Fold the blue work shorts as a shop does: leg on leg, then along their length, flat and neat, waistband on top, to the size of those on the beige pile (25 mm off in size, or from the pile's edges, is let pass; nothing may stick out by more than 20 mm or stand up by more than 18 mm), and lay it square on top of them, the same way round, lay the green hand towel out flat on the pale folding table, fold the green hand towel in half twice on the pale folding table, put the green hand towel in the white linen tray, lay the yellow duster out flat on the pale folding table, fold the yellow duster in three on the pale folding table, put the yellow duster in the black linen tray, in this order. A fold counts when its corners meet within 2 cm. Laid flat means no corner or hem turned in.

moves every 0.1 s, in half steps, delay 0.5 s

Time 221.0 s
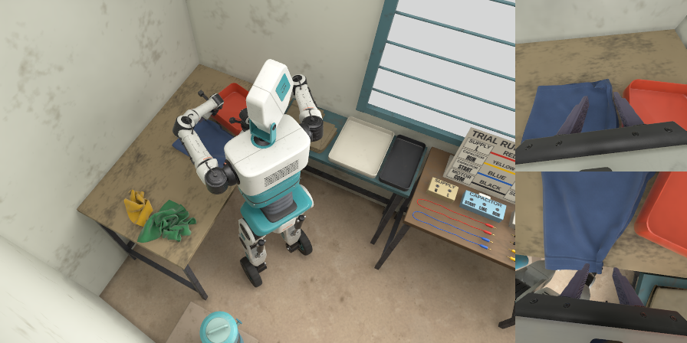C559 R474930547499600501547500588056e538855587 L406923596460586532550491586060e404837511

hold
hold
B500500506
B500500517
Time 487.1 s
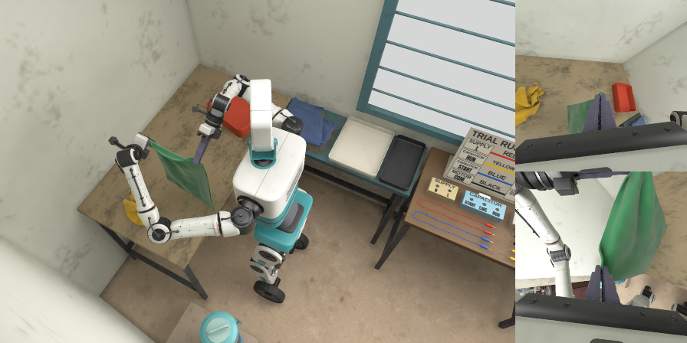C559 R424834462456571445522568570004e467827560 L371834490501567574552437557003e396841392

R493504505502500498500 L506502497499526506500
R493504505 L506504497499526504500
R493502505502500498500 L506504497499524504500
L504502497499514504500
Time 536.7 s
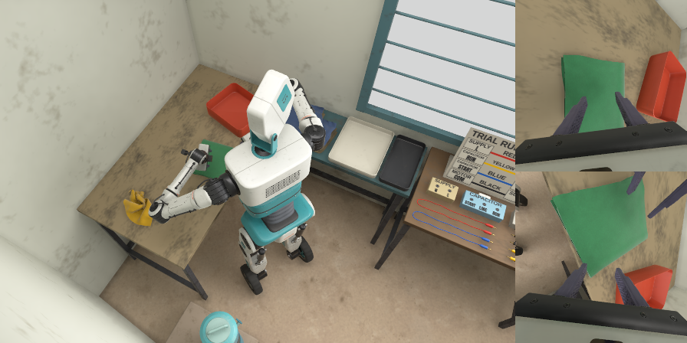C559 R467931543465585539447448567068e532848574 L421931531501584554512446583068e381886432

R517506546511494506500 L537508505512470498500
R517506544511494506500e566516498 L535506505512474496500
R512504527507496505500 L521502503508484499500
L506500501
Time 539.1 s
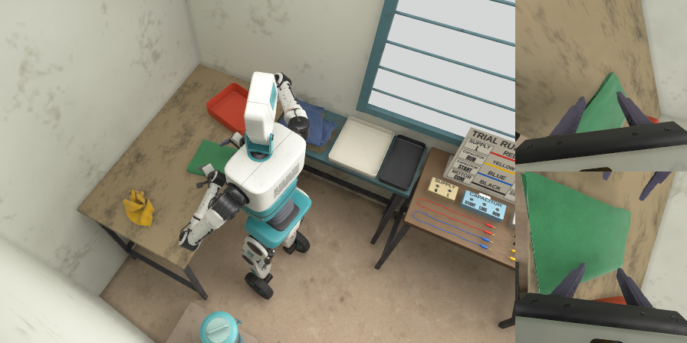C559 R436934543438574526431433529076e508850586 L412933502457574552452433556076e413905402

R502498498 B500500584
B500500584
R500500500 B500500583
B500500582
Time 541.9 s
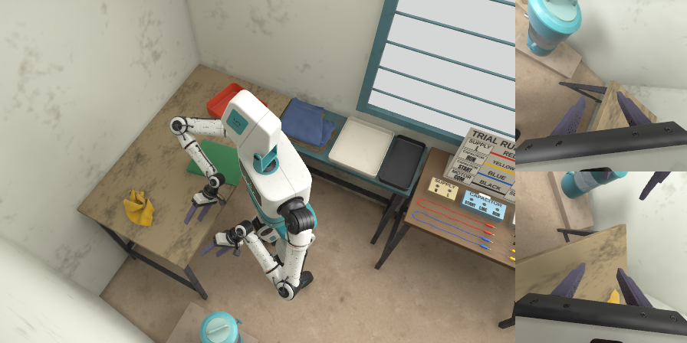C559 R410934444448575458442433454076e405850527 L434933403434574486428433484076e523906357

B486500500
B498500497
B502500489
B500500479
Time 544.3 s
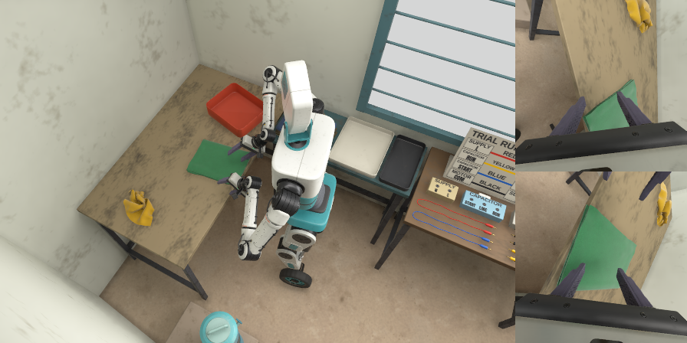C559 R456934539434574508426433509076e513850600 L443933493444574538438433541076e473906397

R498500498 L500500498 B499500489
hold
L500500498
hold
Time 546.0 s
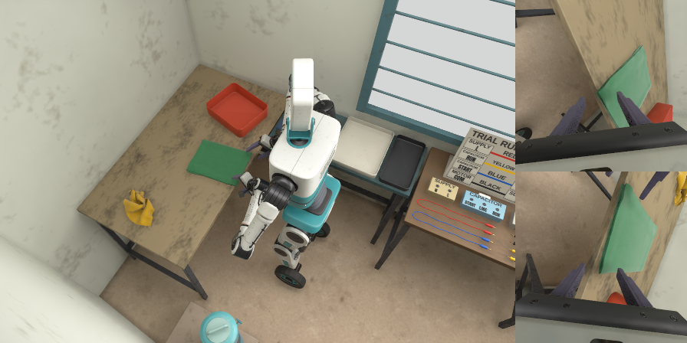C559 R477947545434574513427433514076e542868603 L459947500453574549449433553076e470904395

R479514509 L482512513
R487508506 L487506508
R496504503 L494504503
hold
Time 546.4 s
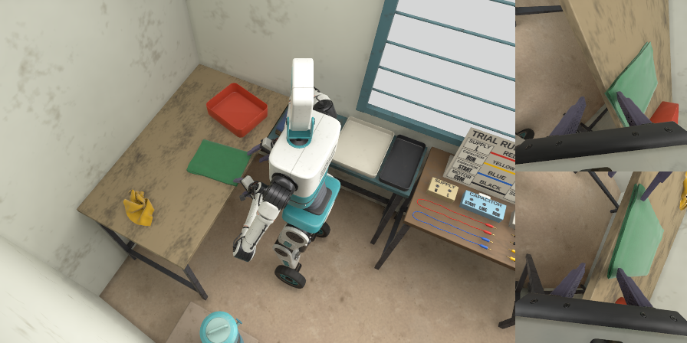C559 R477953546434574511427433512076e542871602 L459953499454574549449433554076e471905395

hold
R508504497 L504504497
R517504493 L509504495
R523504491 L513504492
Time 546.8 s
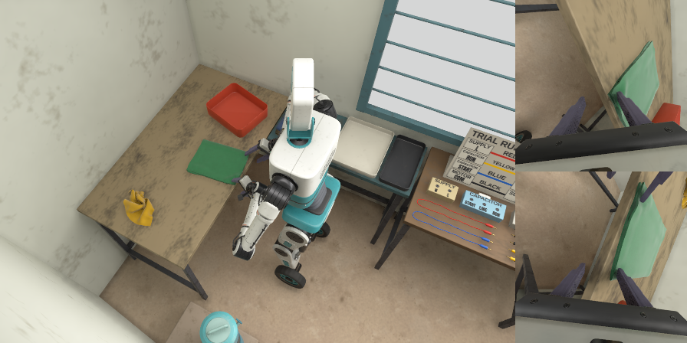C559 R473955547433574511427433513076e541871602 L456955501454574550449432553076e470905396

R523504489 L513504492
R523504489 L513504492
R525504490 L513504492
R525502490 L515504492
R523502491 L513504492
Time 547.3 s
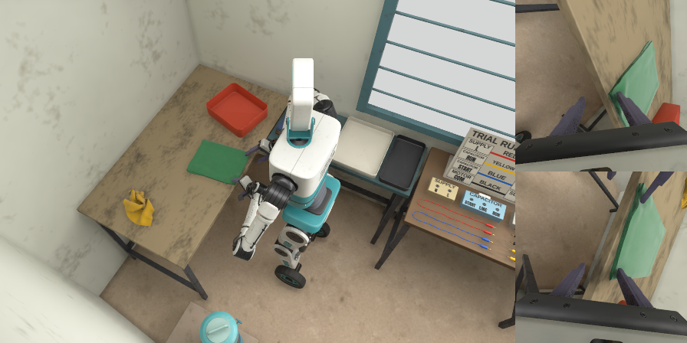C559 R475955546433574511427432513076e542872602 L457955501454573550449432553076e471905395

R523504489e516516498 L511504492
R523504489 L511504492
R515502494
hold
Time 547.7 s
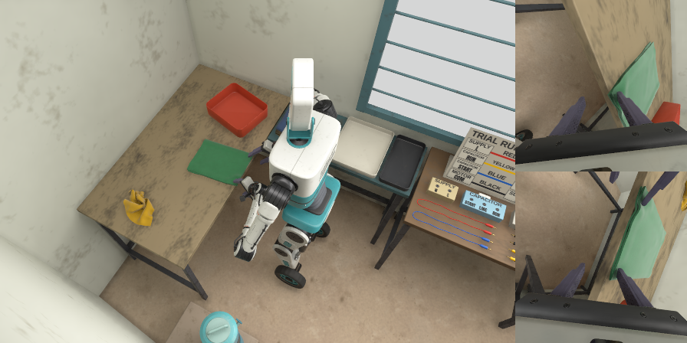C559 R479955544433574511428432513076e544874602 L459955500454573550449432553076e472905394

hold
hold
R494490503 L494490501
R487480508 L487480506
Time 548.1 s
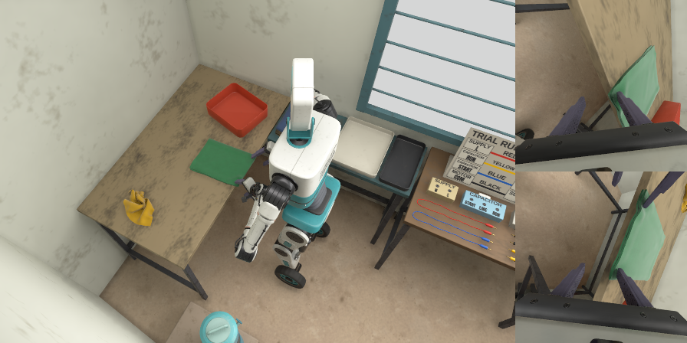C559 R483955542433574511427432513076e546876601 L461955499454573550449432553076e473905394

R479484511 L477486511
R477498511 L476500514
R483508509 L483510511
R494512503 L493512505
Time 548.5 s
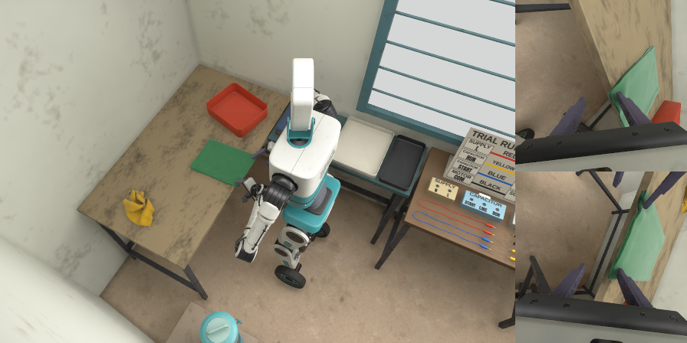C559 R483955542434574511427433513076e546876601 L461954499454574549449432553076e473905394

R500514500 L500512500
R500512500 L502512500
hold
R502504500
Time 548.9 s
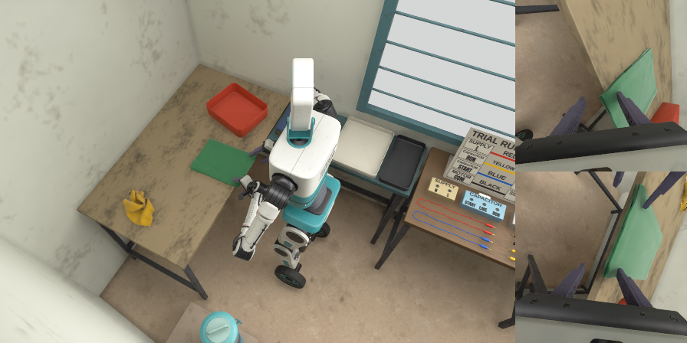C559 R479954544434574511427433513076e545873602 L457953501454574549449433554076e470905396

L502504498
R504504499 L504504497
R508504497 L508506497
R511504494 L511506494
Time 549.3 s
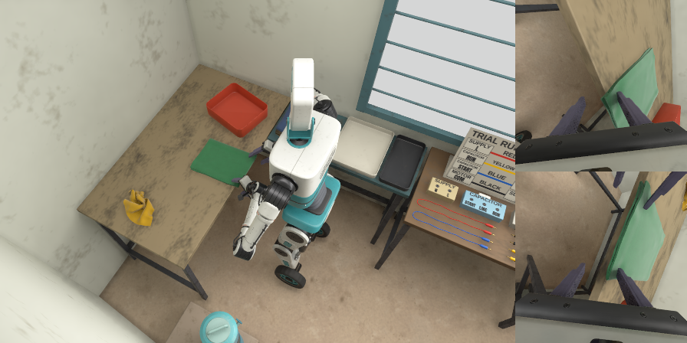C559 R479955544434574511427433513076e545874602 L456955501454573549449432553076e471905396

R513504494 L515504492
R515504494 L517504489
R517502491 L519506489
R517502491 L519506489
R513504494
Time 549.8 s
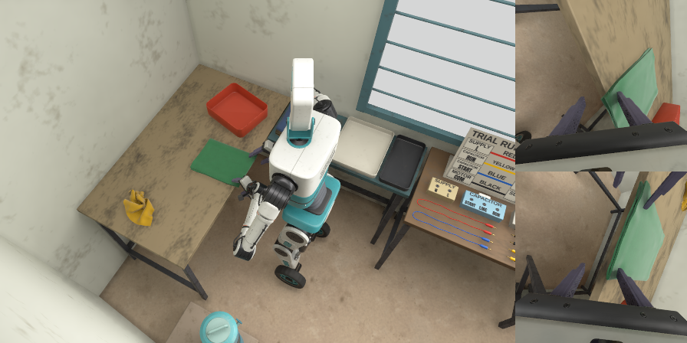C559 R480955544433574511428432513076e546875602 L457955501453573550450432553077e471905395

hold
hold
hold
L504504497
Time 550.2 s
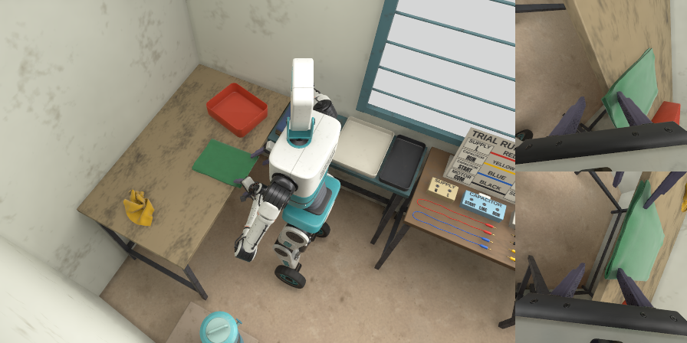C559 R483955542433574511427432513076e547876601 L460955500454573550450432553077e473905394

hold
R498502498500500498495 L502504500498502498496
R487496494 L499500510
R476492489500500498492 L497494523498500498492
R473492492 L494492527
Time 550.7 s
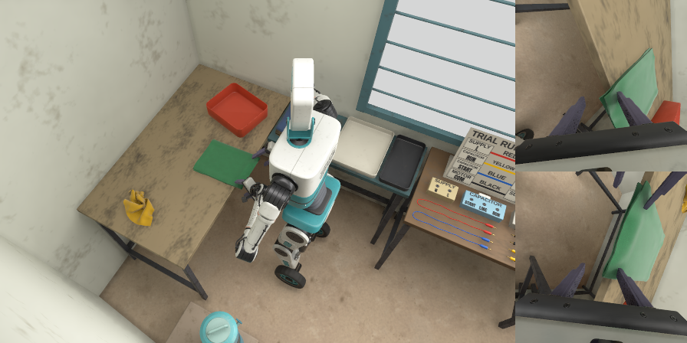C559 R484956542433574511427432513076e547877601 L461955499453573550450432553076e473905394

R475490498500500500493 L491492522500500498493
R480488503 L488490514
R483490509500500500493 L485490508500500500493
R487490510 L485490506
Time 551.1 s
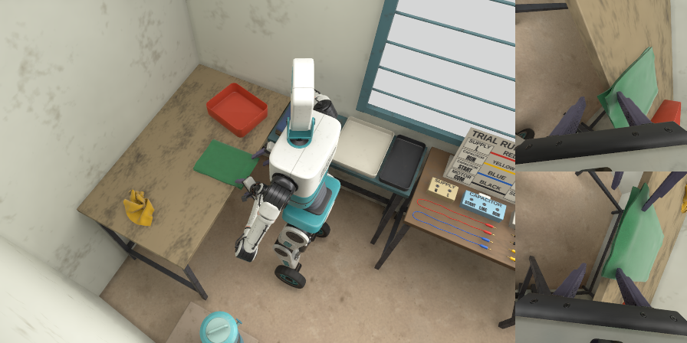C559 R481955540434574511427433513068e544877600 L461954501454574550450432554068e473906396

R491490507500500500491 L490492503500500500492
R496490503 L496492501
R502492500500500500492 L500490498500500500491
R506494499 L501490496
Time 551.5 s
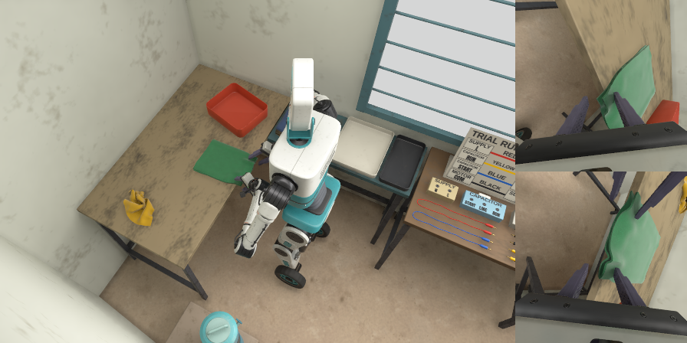C559 R477952541434574511427433513054e542875600 L458952505454574549449433554054e471907399

R506494499500500500492 L503492495500500500492
R506494499 L503494495
R506492499500500500492 L503494495500500500492
R506494499 L505496495
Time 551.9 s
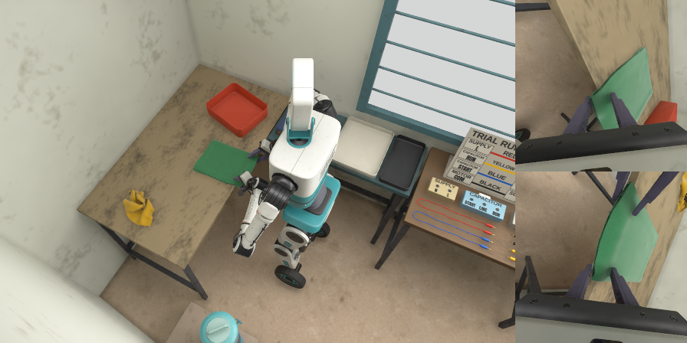C559 R476951542434574511427433513038e542874601 L457951505454574549449433554038e470907400

R508496499500500500494e498496502 L505496495500500500494
R508500499 L505498495
R506500499500500500494 L503500495500500500494
R506500499 L503500495
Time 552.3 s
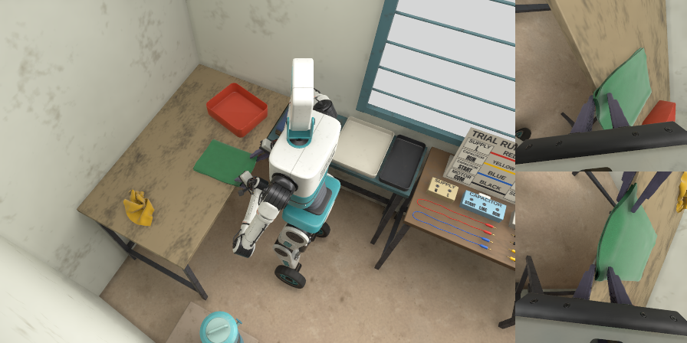C559 R477949542434574511427433513022e543873602 L458949504454574549449433554022e470906399

L504500497
R502502500
hold
R502500500
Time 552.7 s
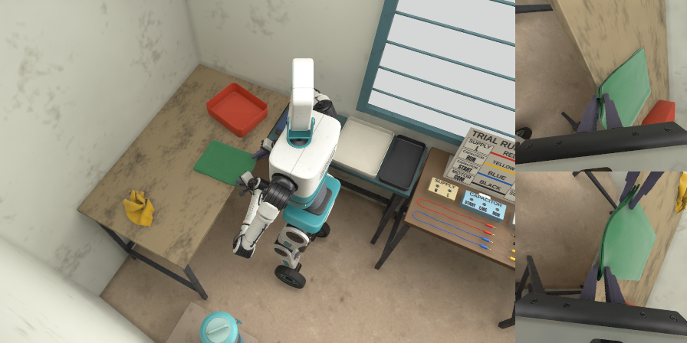C559 R478948541434574511427433513010e543873602 L459948503454574549449433554010e471906398

R502500500500500500497 L500502500500500500497
R500500500
hold
L500500498
hold
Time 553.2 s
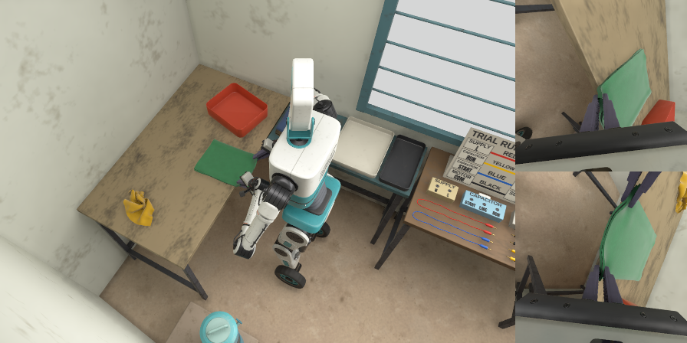C559 R479948541434574511427433513010e544873602 L459948503454574550449433554010e471906398

hold
R500500500500500500497 L500500500
hold
hold
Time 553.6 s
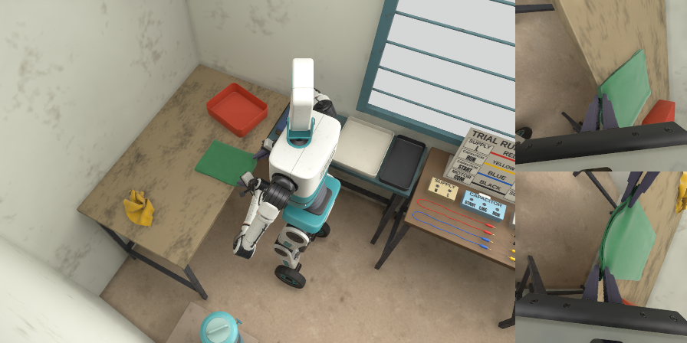C559 R479948541434574511427433513007e544873602 L459948503454574550449433554007e471906398

hold
hold
hold
hold
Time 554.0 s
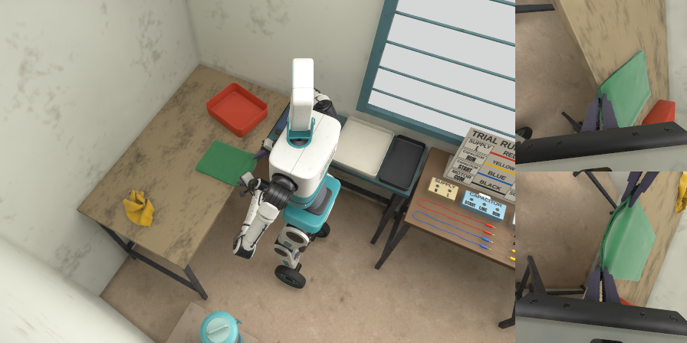C559 R479948541434574511427433513005e544873602 L459948503454574550449433554007e471906398

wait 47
R500488502497506490500 L498488502495494493500
R498476502493514483500 L498474502487488484500e483510549
R498470502493516479500 L499468504487484480500
R498468502493516477500 L498470502487484482500
R499466504491514477500 L498468500487484482500
R499466504491514479500 L498464500487486482500
R500462502491514479500 L498462500487486480500
R500456500491514479500 L498458500489486479500e479496564
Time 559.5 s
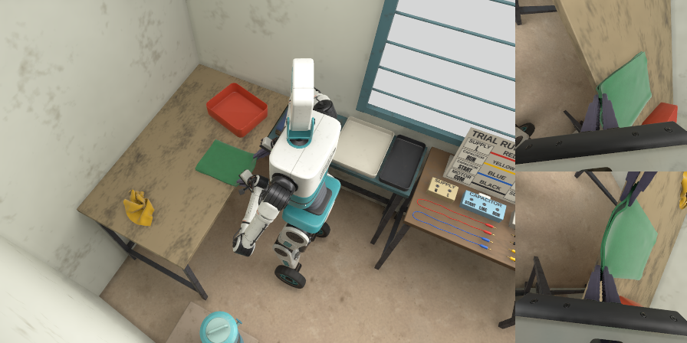C559 R479945541441580512423440520005e540870602 L459944503458580543441440554007e469908406

R500452502489514481500 L498452502491486481500e444466557
R500450502489514481500 L498448502491488481500e402424545
R498452502489514481500 L496450501489488481500e402412535
R496458501489512479500 L496458499489486479500e429424529
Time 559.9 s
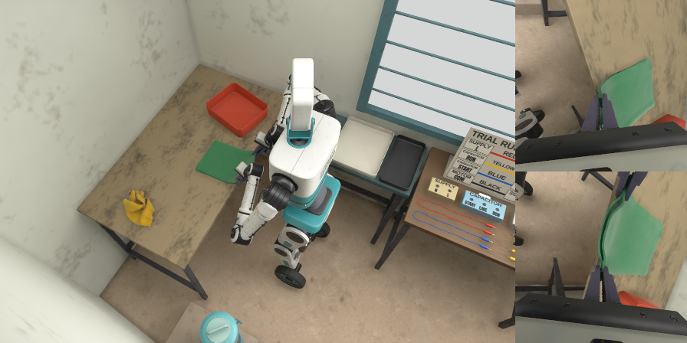C559 R479938542456589512417454532005e535863603 L459937503466589531428454552007e466910419

R498468500487512480500 L496468501491486479500e455446521
R496480503489512481500 L492478503491488479500e472462514
R491490505492510487500 L489490506493490483500e481474509
R485496508493508491500 L485498508496492488500e484480502
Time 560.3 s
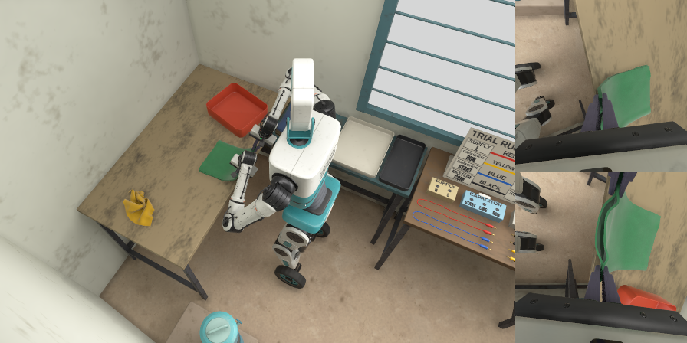C559 R478927542469595509415469543005e533855603 L459926504476595522418468547007e450897429

R479502511493506493500 L479502511497494490500e484476498
R476502514495506493500 L476500514497496490500e482468499
R472502514495506493500 L472502514499494490500e479466497
R472502514495506493500 L472502514499494492500e482468499
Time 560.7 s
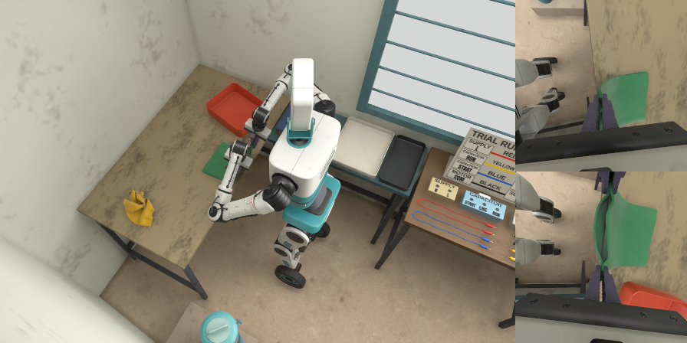C559 R477921543483599502416485553005e531852603 L457920504489599513410485540007e443888433

R481502511 L481500509
hold
R502500500500500500500 L500500500500500500500
hold
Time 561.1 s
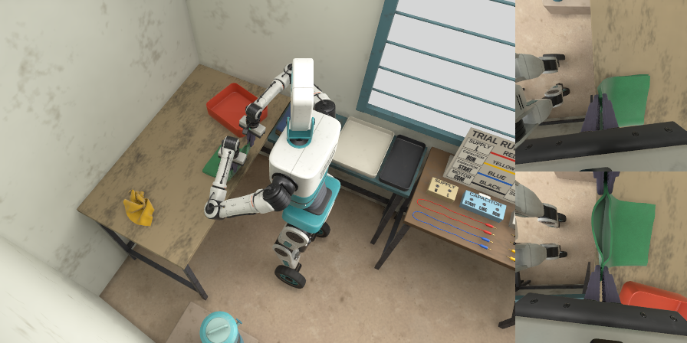C559 R473921545489599498418492557005e530852602 L453920507496599510407493537007e439882433

hold
hold
hold
hold
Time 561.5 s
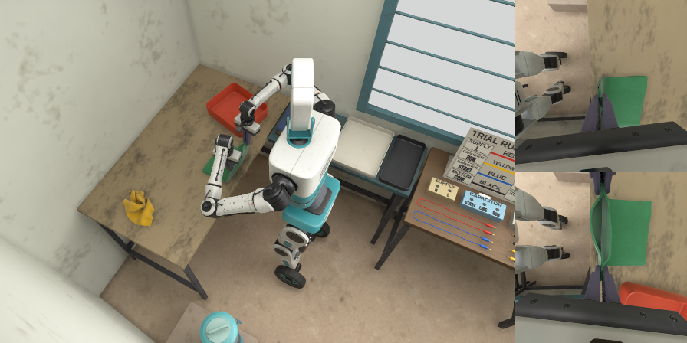C559 R470921547492600497419495559005e529852602 L450920509499599510406495535007e438879433

hold
R481502509495502497500 L481502509499498496500e490482501
R464504519493506493500 L464504517499494492500e484468504
R459506522493506493500 L459504520496494488500e483464509
R463506520495506493500 L461506520496494488500e488468512
R464506519495506493500 L464506519499494490500
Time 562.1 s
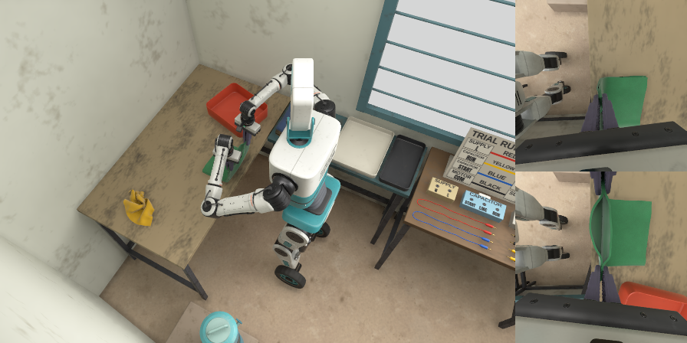C559 R470921547492600496419495559005e529852602 L450920509499599510406495535007e438879433

R464508519493506495500 L464508517499494492500
R468512517493504495500 L466510517499496492500
R470514515495504495500 L468512517499496492500
R472518516495504495500 L470516515499494494500
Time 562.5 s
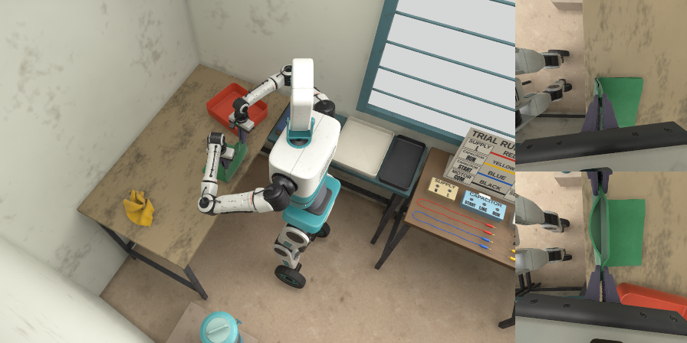C559 R462922551497600491422503562005e525853600 L441921513506600508405503531007e435872435

R472520516495504495500e480504485 L470520515499494494500
R474520516493506495500 L472522516499496492500
R476520514495506495500 L474522514499496492500
R477522511495504495500 L477522511499496494500
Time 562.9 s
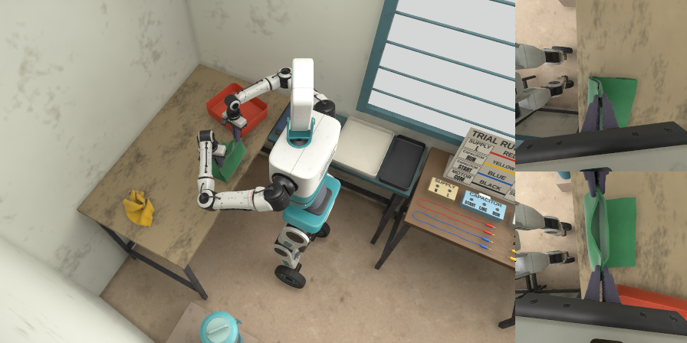C559 R455925555501599487424510564005e521855597 L434924517512599507404510528007e435871440

R477522511495504497500 L477522511501496494500
R480522513495504497500 L477522511501496494500
R482522513495504497500 L479522511499496496500
R483524511495504497500 L481522509499496496500
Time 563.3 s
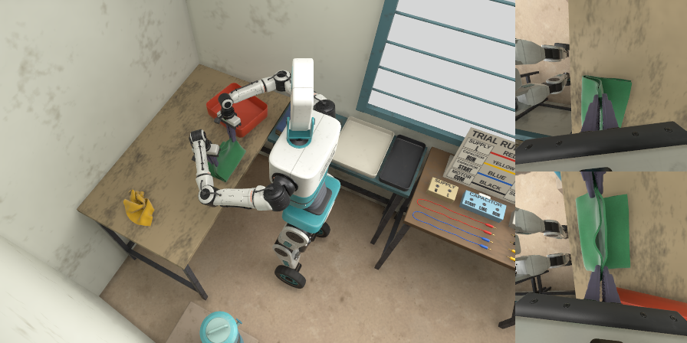C559 R449929558505598482427516567005e517856594 L428928520518598506404516524007e436871445

R485524506495504497500 L483522509499496494500
R490514503 L488514504
hold
hold
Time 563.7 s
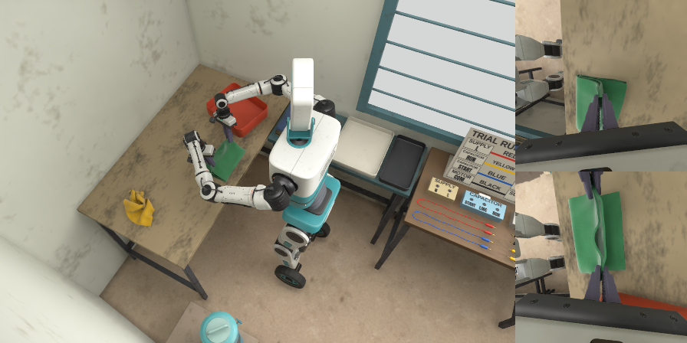C559 R444934561508597478429521568005e513859589 L424933522523597507405521522007e438871450

L500500500
R500500502
R500502502500500498500 L498502500
R498508502 L496508501
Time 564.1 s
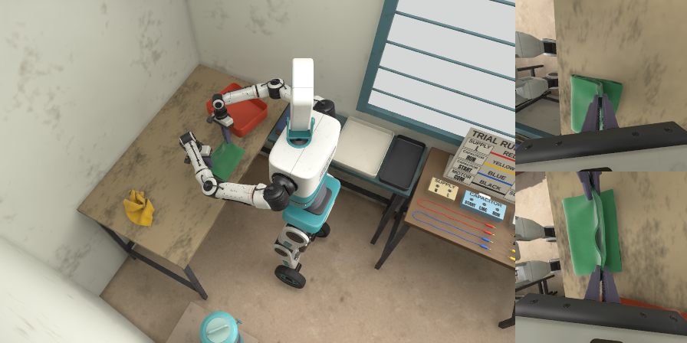C559 R442937561509597476431524568005e510861587 L421936524526596507405524520007e439871453

R496514503497500496500 L494514503500500498500
R494516503 L494516503499500496500
R494514503498500498500 L494514503499500496500
R494514503498500498500 L492512503499500496500
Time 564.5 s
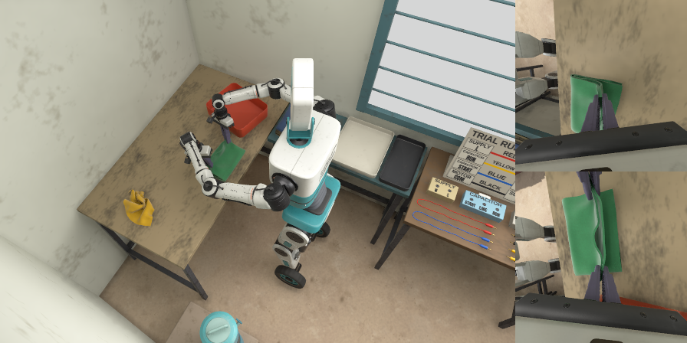C559 R442937562509597476431524568005e510861587 L421936524525596507405524520007e439871453

R494514503 L492514503
R495514505499500496500 L492514503498500498500
R496512503 L494514503498500498500
R498508502498500498500 L496508503500500498500
